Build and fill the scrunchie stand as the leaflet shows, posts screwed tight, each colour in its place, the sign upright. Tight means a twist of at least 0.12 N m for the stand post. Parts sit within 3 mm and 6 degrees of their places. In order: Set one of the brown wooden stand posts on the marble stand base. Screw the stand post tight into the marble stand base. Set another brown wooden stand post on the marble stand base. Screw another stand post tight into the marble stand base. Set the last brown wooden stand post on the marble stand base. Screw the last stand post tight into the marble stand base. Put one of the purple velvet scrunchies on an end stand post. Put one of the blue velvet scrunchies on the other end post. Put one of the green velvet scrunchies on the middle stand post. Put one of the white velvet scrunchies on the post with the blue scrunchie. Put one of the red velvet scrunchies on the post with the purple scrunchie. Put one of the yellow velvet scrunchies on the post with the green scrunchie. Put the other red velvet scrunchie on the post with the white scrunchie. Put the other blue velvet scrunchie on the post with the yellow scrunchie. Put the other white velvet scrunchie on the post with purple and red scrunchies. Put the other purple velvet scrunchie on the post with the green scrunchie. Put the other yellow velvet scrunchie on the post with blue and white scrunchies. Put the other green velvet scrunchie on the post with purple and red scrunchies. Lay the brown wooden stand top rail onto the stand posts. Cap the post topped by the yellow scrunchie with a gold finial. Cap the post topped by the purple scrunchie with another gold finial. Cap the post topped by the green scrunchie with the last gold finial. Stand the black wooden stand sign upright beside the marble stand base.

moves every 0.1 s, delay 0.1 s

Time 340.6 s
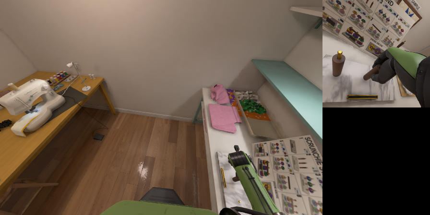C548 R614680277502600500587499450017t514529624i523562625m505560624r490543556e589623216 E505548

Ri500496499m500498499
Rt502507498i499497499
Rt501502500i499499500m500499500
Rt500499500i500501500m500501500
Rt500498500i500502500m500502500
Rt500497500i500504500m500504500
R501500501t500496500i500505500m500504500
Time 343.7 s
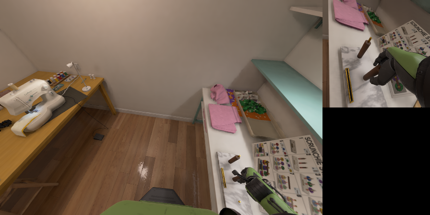C548 R614680278500600501577499564039t515520625i524574626m507574625r490540566e608596197 E505548

R500500500500480501500
R500500500500480501500
R500500500500480500500
R500500500500480500500
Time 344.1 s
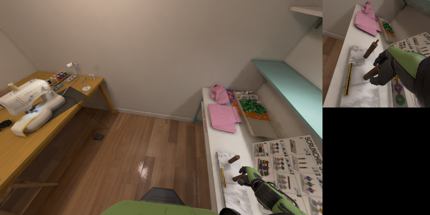C548 R614680278500600501554500584039t515520625i524574626m507574625r490540566e614587198 E505548

R500500500500480500500
R500500500500481500500
R500500500501481500500
R500499500501480500500
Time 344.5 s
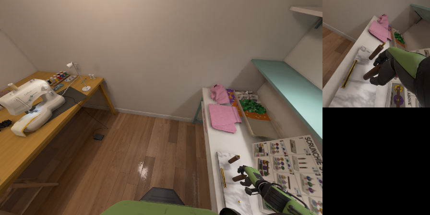C548 R614680278500600501528499596039t515520625i524574626m507574625r490540566e617581201 E505548

R500499500502481500500
R500500500502485500500
R500500499501489499500
hold
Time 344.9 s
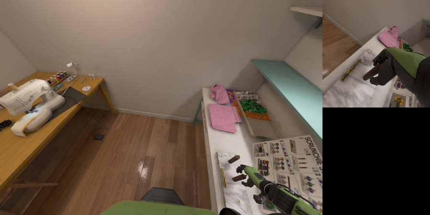C548 R613680277500600503505497600039t515520625i524574626m507574625r490540566e619578204 E505548

hold
R500500500500500500500
hold
Rt500505500i500495500m500496500
Rt500511500i500489500m500489500
Rt501511498i499495499m500496499r500500499
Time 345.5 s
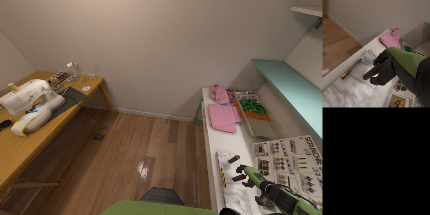C548 R614680277500600503503497600035t515522625i524571626m507572625r490540566e619578204 E505548

Rt500502500i500497500m500499500r500500501
Rt500502500i500498500m500498500r500500501
Rt501516495i499490498m499491498r500500499
Rt504533487i498482494m499483494r500500497
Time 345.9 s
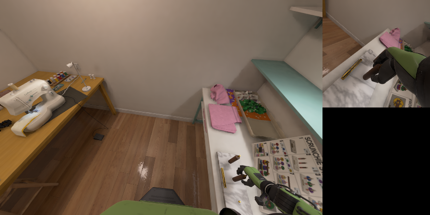C548 R614680277500600503503497600023t515528624i524565626m507567625r490540566e619578204 E505548

Rt505537482i497481492m499483492
Rt504527489i498485495m500492497r500500497
R499499501500503501500t503525490r500500497
R499499502499507501500t503523491m500494498
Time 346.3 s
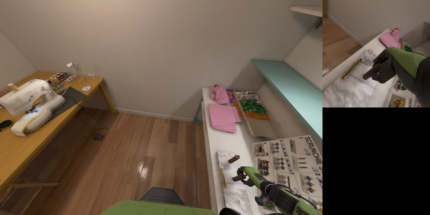C548 R614680277500600503504497600014t515532623i524564625m506559623r490540563e619578204 E505548

R499500502498513501500t503519494i498488497m500496499r500500497
R500500501498517501500t503515495i498491497m500498499
R500500501499518500500t504512497i498493498m500499500r500501497
R500500502499519500500t504509497i498494498m500501500r500501497
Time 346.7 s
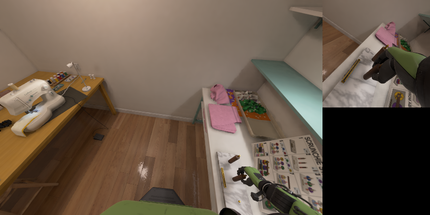C548 R614680277499600501523499597015t513531624i524563625m506560623r490540559e618580202 E505548

R500500502500519500500t504508498i499495499m500502501
R500500501500519500500r500501498
R500499501500519500500t504512497i499494498m500499500
R500499501500519500500t504515496i499493498m500497499r500501499
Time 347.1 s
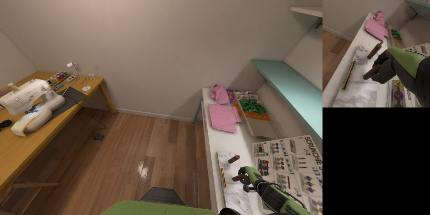C548 R614680278499600501549500587017t514530624i524563625m506561624r490542556e614586199 E505548

R500499501500519500500t504516496m500496499
R500499501500519500500r500501500
R500499502500519500500t504514496m500498499
R500499502500519500500t505513497m500499500
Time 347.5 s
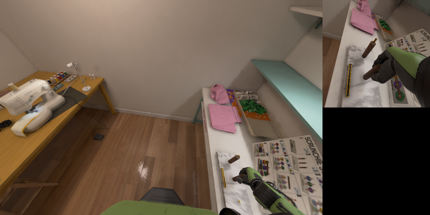C548 R614680277500600501571500571016t514530624i524562625m506559624r490543556e609594197 E505548

R500500501500519500500t505511497i499495498m500501500
R500500502500520500500t505509498i499495499
R500499502500519500500t504508498i499496499m500501500
R501499503500519500500
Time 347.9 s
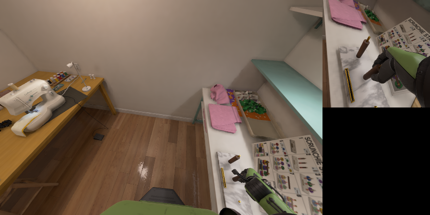C548 R614680277500600501588500548017t514530624i524563625m506560624r490543556e604602197 E505548

R501500503500519500500
R501500502500519500500
R501499502500519500500t505510498
R501500502500519500500t505511497m500499500
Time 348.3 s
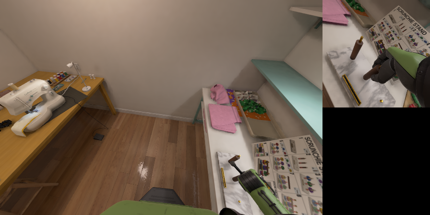C548 R614680278499600501597500523018t514529624i524562625m506561624r490543556e598610201 E505548

R501500502500519500500
R501500502500519500500
R501500502500519500500
R501500502500519500500t505512497i499496499
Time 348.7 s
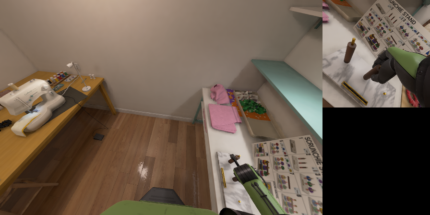C548 R614680278499600501600501495017t514529624i524562625m506560624r490543556e594616206 E505548

R502500501500519499500t506513497
R502500501499519499500
R502500501499519499500
R502500501500519498500t505512497
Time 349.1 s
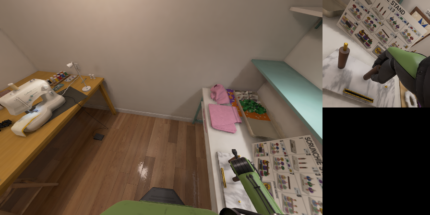C548 R614680277500600500595500468017t515529624i523562625m506560624r490543556e591621212 E505548

R502500501500515498500
R502500501499511499500
Rt505511497
hold
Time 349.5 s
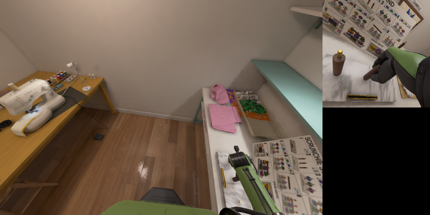C548 R614680277502600500587498451017t515529624i523562625m506560624r490543556e589623216 E505548

hold
Rt502506499i500498500
Rt499500500i500501500m500501500
Rt500499500i500502500m500502500
Rt500498500i500503500m500503500
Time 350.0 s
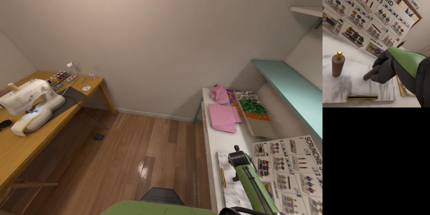C548 R614680277502600500587498450020t514527625i523562625m506561624r490543556e589623216 E505548

Rt501497500i500504500m500504500
Rt501493500i500509500m500509501r500499502
R500499500t501492500i500509500m500510501r500498506
Rt500495500r500497507
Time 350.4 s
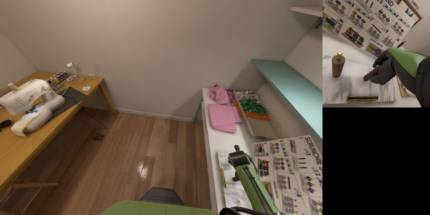C548 R615680277502600499587498450035t515521625i523571625m506570625r490542558e589623216 E505548

Rt500499500r500498506
Rr500499504
R500500500501498500500m500501500r500500503
R500500500501495500500
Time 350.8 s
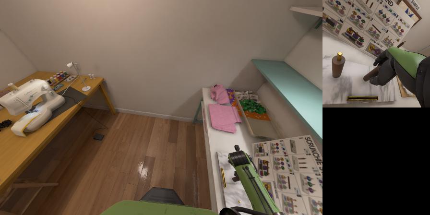C548 R615680278502600500587498451039t515519625i523574625m506573625r490540565e589623216 E505548

R500500500500490501500
R500500500500484501500
R500500500500481501500
R500500500501480501500
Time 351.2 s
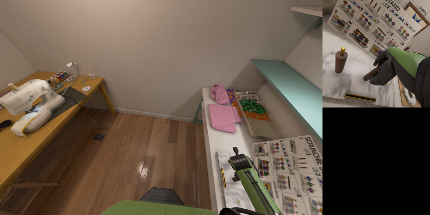C548 R615680278500600500595500470039t515519625i523574625m506574625r490540566e591620211 E505548

R499500500501480501500
R499500500500480500500
R500500501500480500500
R500500501500480500500
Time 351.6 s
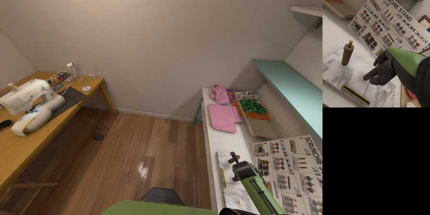C548 R615679278499600501600501499039t515519625i523574625m506574625r490540566e595615204 E505548

R499500500500481500500
R499500500501481500500
R500500500501480500500
R500500500500480500500
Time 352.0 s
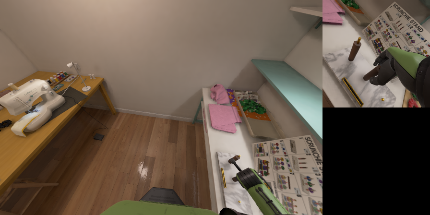C548 R614680278500600501596500528039t515519625i523574625m506574625r490540566e600608199 E505548

R500500500500480500500
R499500500501480500500
R499500500501480500500
R500500500500480500500
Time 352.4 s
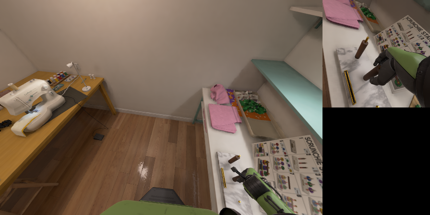C548 R614680278500600501583499555039t515519625i523574625m506574625r490540566e606599197 E505548

R500500500500480500500
R500500500500481500500
R500500500500481500500
R500500500500480500500
